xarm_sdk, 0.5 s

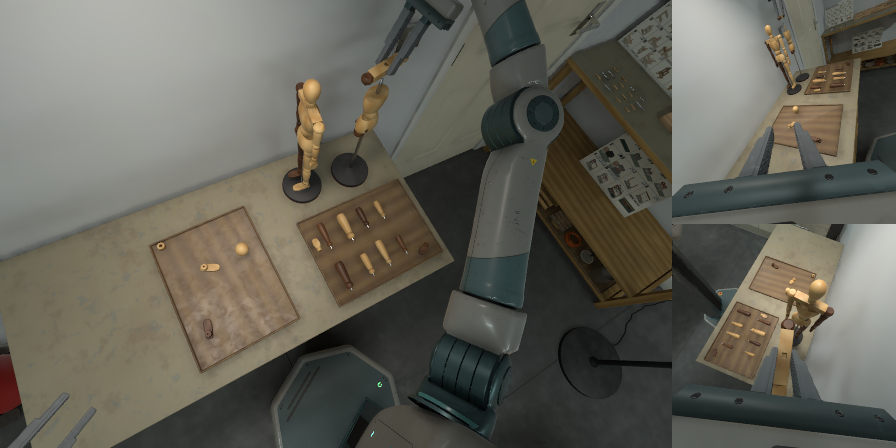R 502 -704 481, 12 43 -90, 96 -27 0, 23. L 593 158 343, 14 -88 -45, -96 -1 -28, 38. Base. Camera 352 -104 1028, 7 -37 -93, -84 -53 14
right.set_servo_cartesian([501.7, -703.9, 481.0, -179.7, -26.3, 74.0])
right.set_gripper_position(155)
left.set_servo_cartesian([592.9, 157.8, 342.9, -147.9, -58.1, -117.3])
left.set_gripper_position(251)
base.move(0.0, 0.0, 0.0)

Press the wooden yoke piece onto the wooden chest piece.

right.set_servo_cartesian([500.4, -710.8, 465.6, -180.6, -25.5, 75.8])
right.set_gripper_position(0)
left.set_servo_cartesian([593.3, 157.8, 342.6, -147.9, -58.1, -117.3])
base.move(0.1, 0.1, 0.0)
